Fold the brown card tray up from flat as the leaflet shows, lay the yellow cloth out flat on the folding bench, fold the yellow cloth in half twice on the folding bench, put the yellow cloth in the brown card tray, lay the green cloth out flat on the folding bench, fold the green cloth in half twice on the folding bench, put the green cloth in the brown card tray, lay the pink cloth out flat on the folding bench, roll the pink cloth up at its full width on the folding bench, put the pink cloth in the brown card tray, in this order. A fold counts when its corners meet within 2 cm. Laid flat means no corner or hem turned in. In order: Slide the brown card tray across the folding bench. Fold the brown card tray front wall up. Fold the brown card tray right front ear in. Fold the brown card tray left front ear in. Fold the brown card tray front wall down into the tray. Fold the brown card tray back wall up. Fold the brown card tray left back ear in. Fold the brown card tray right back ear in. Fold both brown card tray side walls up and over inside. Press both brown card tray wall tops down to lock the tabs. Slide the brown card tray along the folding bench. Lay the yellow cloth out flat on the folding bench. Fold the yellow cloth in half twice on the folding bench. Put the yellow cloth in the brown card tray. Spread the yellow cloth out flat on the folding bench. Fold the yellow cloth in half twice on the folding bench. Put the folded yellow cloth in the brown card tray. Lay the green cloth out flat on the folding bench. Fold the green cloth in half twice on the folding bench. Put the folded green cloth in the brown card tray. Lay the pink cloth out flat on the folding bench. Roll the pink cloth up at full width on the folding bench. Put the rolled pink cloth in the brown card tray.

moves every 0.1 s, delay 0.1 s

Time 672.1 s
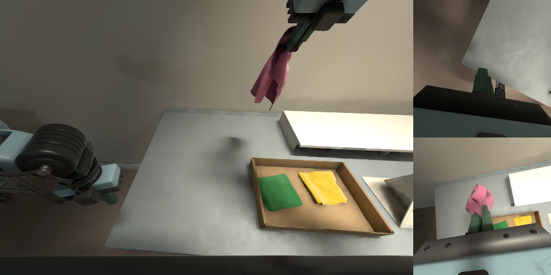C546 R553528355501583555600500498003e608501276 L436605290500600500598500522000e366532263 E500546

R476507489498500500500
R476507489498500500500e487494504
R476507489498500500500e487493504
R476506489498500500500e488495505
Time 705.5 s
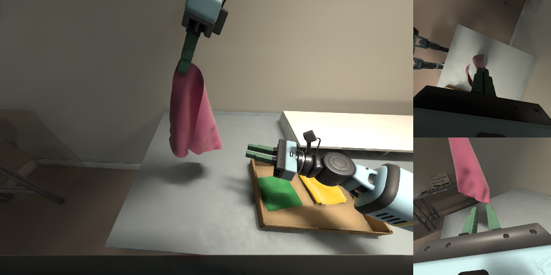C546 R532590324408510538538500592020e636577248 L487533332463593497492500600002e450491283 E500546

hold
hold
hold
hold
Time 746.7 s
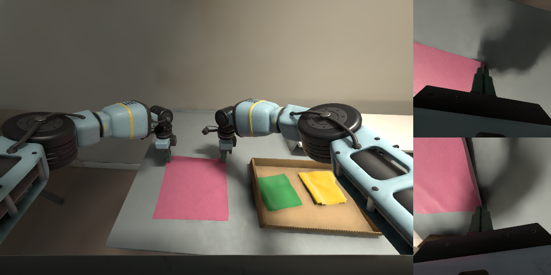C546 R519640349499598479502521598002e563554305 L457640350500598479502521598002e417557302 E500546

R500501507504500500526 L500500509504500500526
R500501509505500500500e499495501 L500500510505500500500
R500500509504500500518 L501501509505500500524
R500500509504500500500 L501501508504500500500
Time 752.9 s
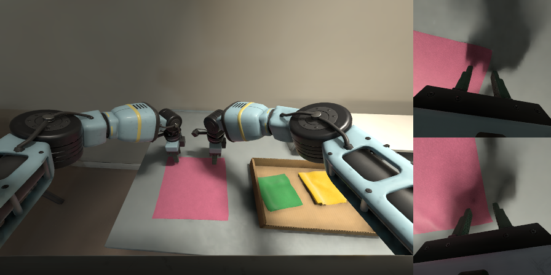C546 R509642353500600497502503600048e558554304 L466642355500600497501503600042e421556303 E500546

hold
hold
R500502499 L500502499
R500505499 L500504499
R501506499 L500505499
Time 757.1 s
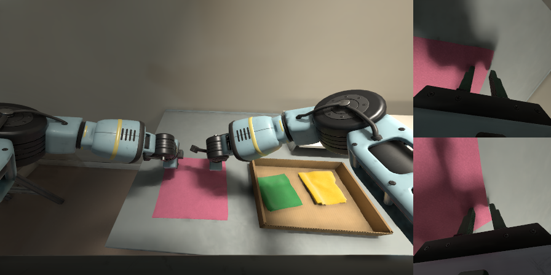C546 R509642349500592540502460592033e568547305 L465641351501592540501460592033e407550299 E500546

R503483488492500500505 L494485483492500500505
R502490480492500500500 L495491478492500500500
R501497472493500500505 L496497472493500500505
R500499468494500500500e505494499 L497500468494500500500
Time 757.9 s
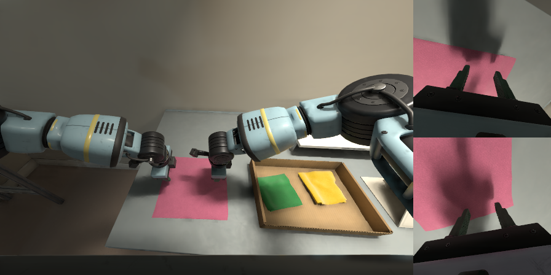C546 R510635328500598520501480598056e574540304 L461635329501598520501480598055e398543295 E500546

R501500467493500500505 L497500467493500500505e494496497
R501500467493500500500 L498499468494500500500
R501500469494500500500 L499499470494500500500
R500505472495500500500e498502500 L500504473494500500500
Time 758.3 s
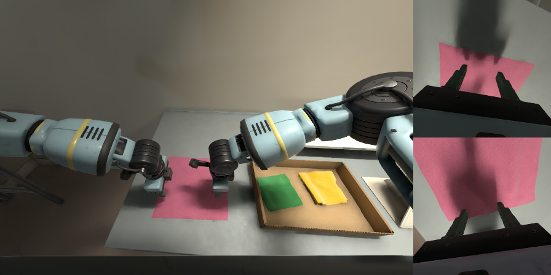C546 R511633313500599510502490599066e577539303 L460634314501599511502489599066e395541293 E500546

R499510477496500500500e496504501 L500510477496500500500
R499511480496500500500 L500512480497500500500
R500511480496500500500 L499512480497500500500
R501510480497500500500 L500510480497500500500
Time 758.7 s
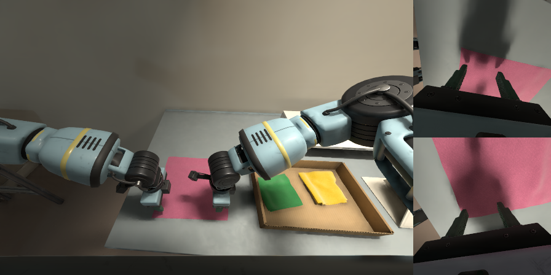C546 R511637302500600504502496600066e576541304 L460637303501600504502496600066e394544292 E500546

R501510480497500500500 L500510480497500500500
R500506488 L500506488498500500500
hold
R500500500
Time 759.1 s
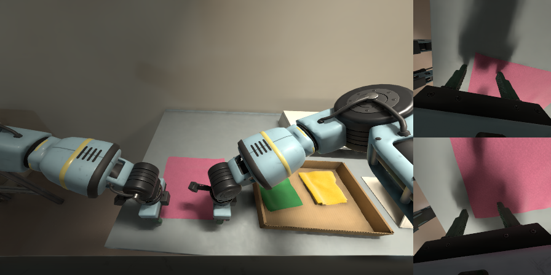C546 R511641295500600500502500600066e575544304 L460641296501600500502500600066e393547292 E500546

hold
hold
R500503500 L501503501
R500506500 L501506501
R500507499 L500506501
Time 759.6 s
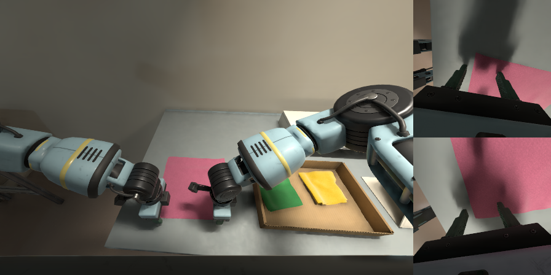C546 R511641295500600500502500600066e575545304 L460642296501600500501500600066e393548293 E500546

R500507499 L500505501
R500507499 L500506501e504501502
R500507500500500500495 L500506502500500500495
R500504501 L500503503
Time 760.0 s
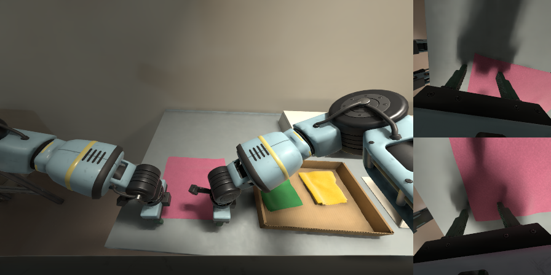C546 R511644294500600500502500600066e575547304 L460644296501600500501500600066e394549293 E500546

R500502502500500500490 L500502502500500500494
R500502503 L500502503
R500502503500500500495 L500502503499500500494
R501502504 L500502504
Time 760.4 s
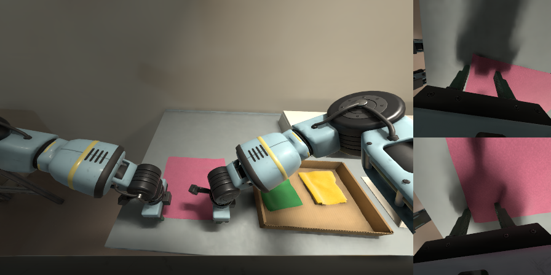C546 R511645295500600500502500600055e574547304 L460645298501600501501499600055e395549294 E500546

R501501503499500500494 L500501504500500500495
R501501504 L500502504
R500502504499500500495 L500502503500500500495
R500502504 L499502502
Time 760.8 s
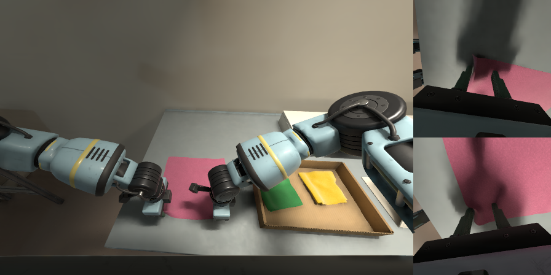C546 R511645297500600500502500600043e575547304 L460645299501600501501499600044e395549294 E500546

R500502503500500500495 L499502502499500500494
R500502504 L499502503
R501502503500500500495 L500502503499500500495
R501502503e499498500 L500502504
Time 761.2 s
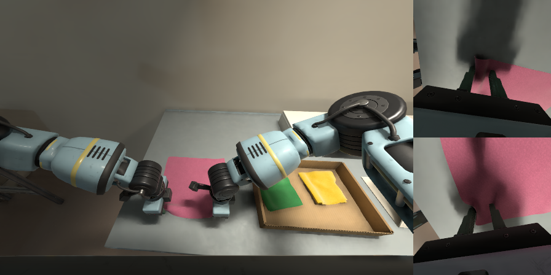C546 R511645298500600500502500600033e575547304 L460645300501600501501499600032e395549294 E500546

R501502503 L500502503
hold
hold
hold
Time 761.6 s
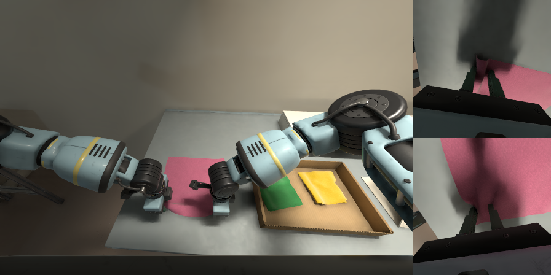C546 R511645299500600500502500600028e575547304 L460645302501600500501500600027e395549294 E500546

hold
L500502498500500500510
L500502496500500500520
L499502494
L499502494499500500529
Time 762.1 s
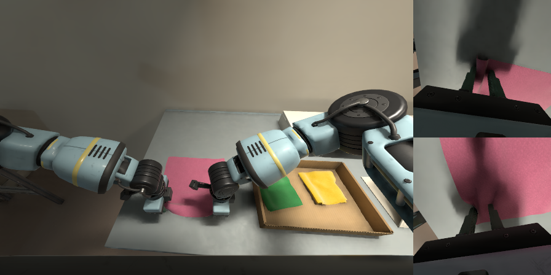C546 R511645299500600500502500600028e575547304 L461645301500600501501499600028e395549294 E500546

L499501494
L500501494500500500533
L500501494
L499500495499500500505
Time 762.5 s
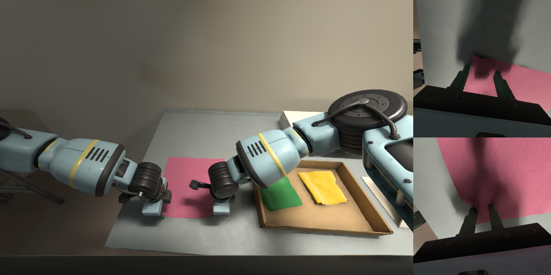C546 R511645299500600500502500600028e575547304 L460645298501600501501499600061e395549293 E500546

L499497497
L500495499
L501493500
L501494499
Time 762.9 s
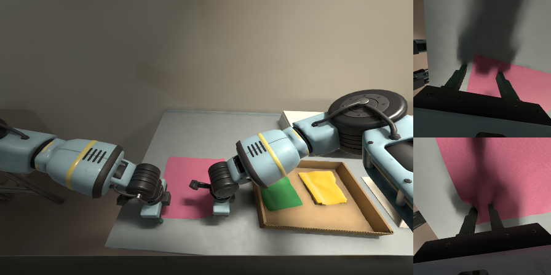C546 R511645299500600500502500600028e575547304 L460644297501600500501500600066e394549293 E500546

L500497499500500500504
L500499500
hold
hold
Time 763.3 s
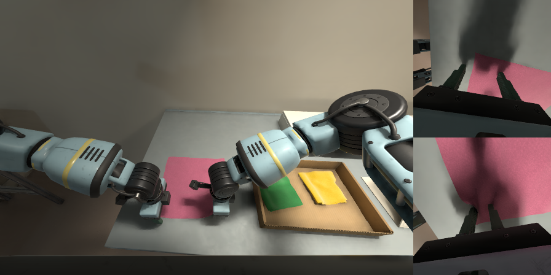C546 R511645299500600500502500600028e575547304 L460642296501600500501500600070e394548293 E500546

L500501499500500500489
L500501497500500500480
L500501496
L500501496500500500487
L500502496
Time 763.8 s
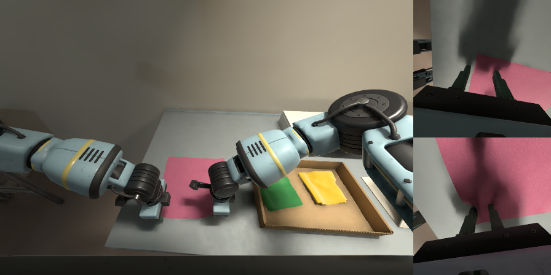C546 R511645299500600500502500600028e575547304 L460642295501600500501500600050e394548293 E500546

L500502497
L500503498
L500505499
L500507500
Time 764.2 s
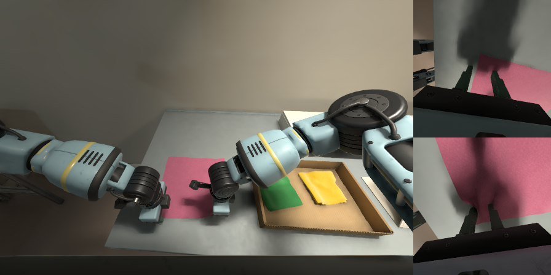C546 R511645299500600500502500600028e575547304 L460643294501600500501500600042e394549293 E500546

L500506501500500500496e503501502
L499504502
L499502502500500500495
L499502503
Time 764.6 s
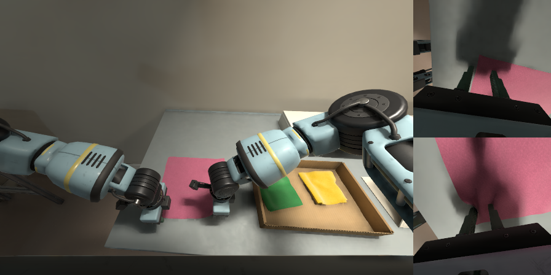C546 R511645299500600500502500600028e574547304 L460645294501600500502500600038e394549293 E500546

L500502503499500500496
L500502503
L500501503500500500496
L500501503
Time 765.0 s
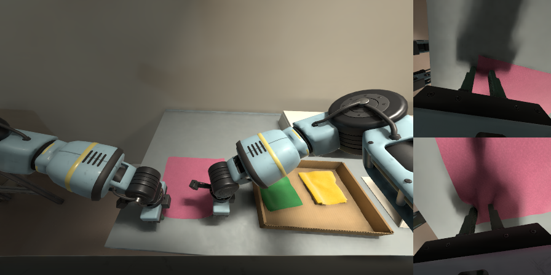C546 R511645299500600500502500600028e575547304 L460645295500600500502500600029e394549293 E500546

L500501503500500500496
L500502503
L500502503499500500496
L500502503
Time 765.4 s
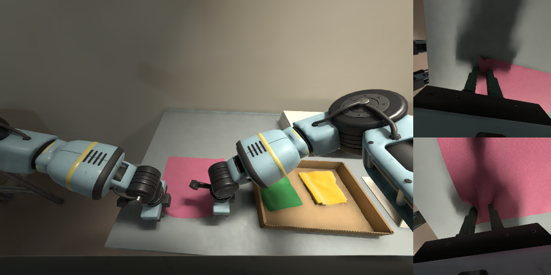C546 R511645299500600500502500600028e575547304 L460645296500600501502499600021e395549293 E500546

L500502503500500500496
L500502503
L500502503
hold
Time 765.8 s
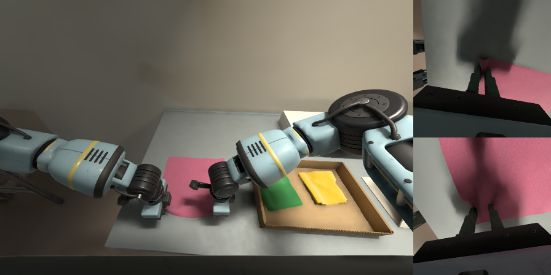C546 R511645299500600500502500600028e575547304 L460645297500600500501500600012e395549293 E500546

hold
hold
E507500
E526500
E554500
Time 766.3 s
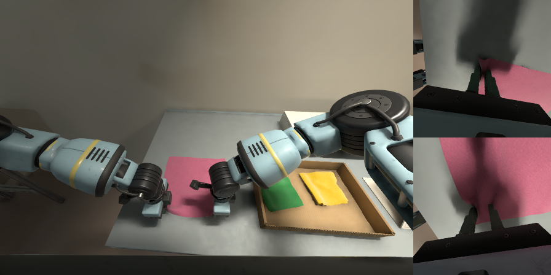C546 R512645299500600500503500600028e576547303 L461645298500600500503500600012e396549295 E501546

E586500
E614500
E636500
E650500
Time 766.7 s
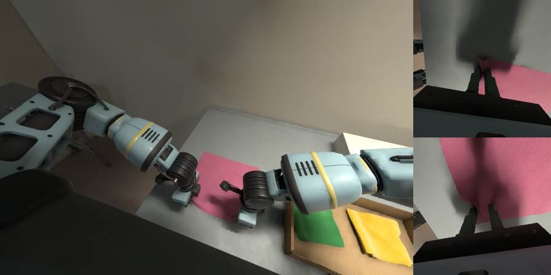C546 R537645289500600500540500591028e597547270 L489645308500600500540500592012e428549329 E523546

E653500
E646500
E630500
E606500
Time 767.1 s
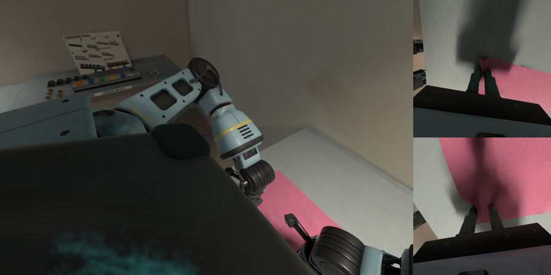C546 R565645255500600500588500547028e601547202 L539645298500600500588500548012e504549353 E561546

E575500
hold
hold
hold
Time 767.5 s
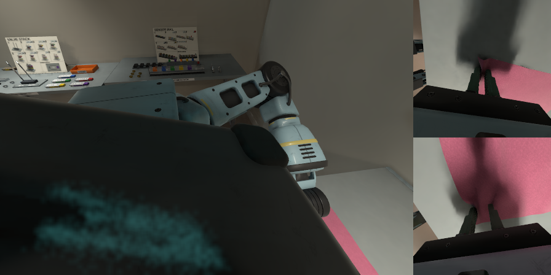C546 R570645233500600500598500517028e587547171 L559645282500600500598500518012e542549346 E579546

hold
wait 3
E497500
E482501
E456502
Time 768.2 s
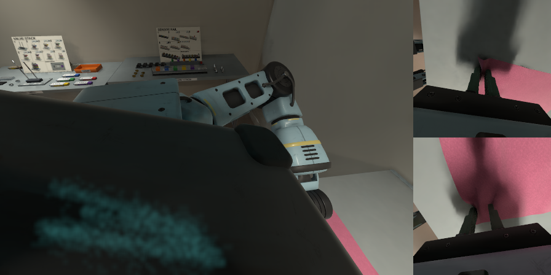C546 R570645233500600500599500517028e587547171 L559645282500600500598500517012e542549346 E579546

E424503
E393504
E369505
E354505
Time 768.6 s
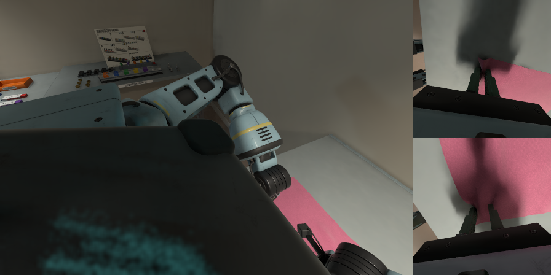C547 R565645256500600500587500549028e602546204 L538645299500600500587500550012e501549353 E559547

E347505
E350505
E364505
E386504
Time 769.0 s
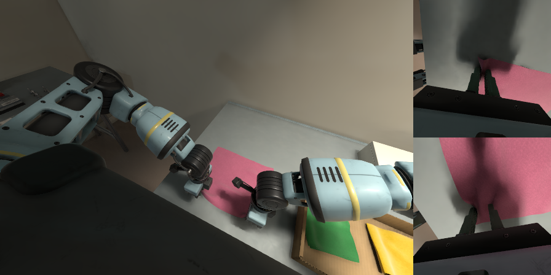C548 R535644291500600500538500592028e597546272 L488644308500600500538500592012e425548328 E522548

E416503
E449502
hold
hold
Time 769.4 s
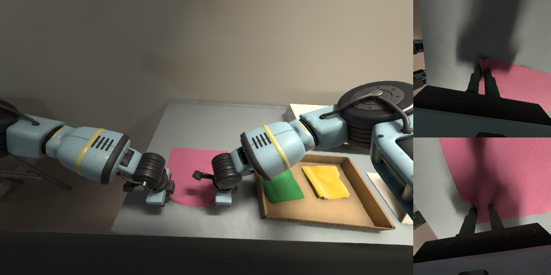C549 R512644299500600500504500600028e576546304 L461644299500600500503500600012e396548296 E501549

hold
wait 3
R500499501 L500502501500500500497
R500496500499500500493 L500502502500500500494
R500496499 L500502503
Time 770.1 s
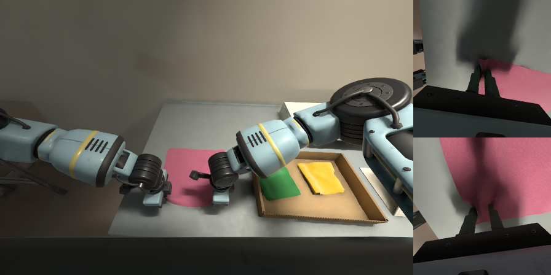C549 R511644300500600500502500600028e575545305 L460644298500600500501500600012e395548294 E500549

R500498497500500500490 L500502502500500499495
R500500496 L500502503
R500501496500500500494 L500502503
R500501496
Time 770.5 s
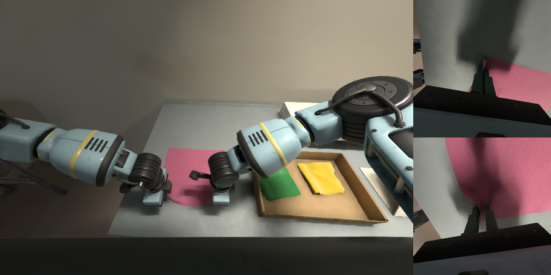C549 R511643299500600500502500600014e575545305 L460644299501600501501499600002e395548294 E500549

R500501496500500500495
R499500496
R499500497
hold
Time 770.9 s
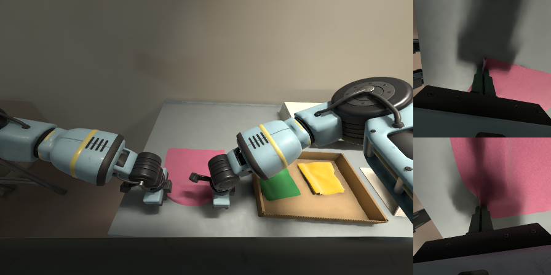C549 R511643297500600500502500600002e575545305 L460644300501600501501499600002e395548294 E500549

R500500499
hold
hold
hold
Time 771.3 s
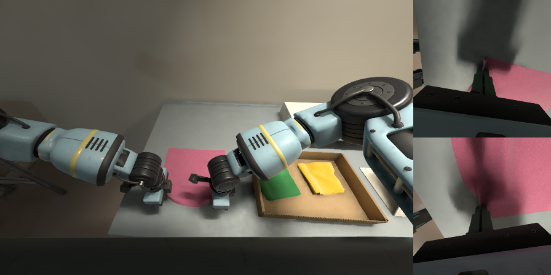C549 R511643296500600500502500600002e575545305 L460644300501600501501499600002e395548294 E500549

hold
R500497499501500500500 L499498499501501500500
R501494497503500500500 L499495497503501500500
R501492495504501500500 L499492496504500500500
R500492495504501500500 L500491496504500500500
